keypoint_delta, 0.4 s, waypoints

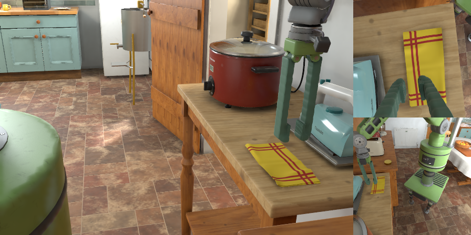R 276 340 790, 0 100 0, -98 0 -20, 27. Camera 1287, 0 36 93, 100 -1 0

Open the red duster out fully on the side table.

R499543495500500498499500503
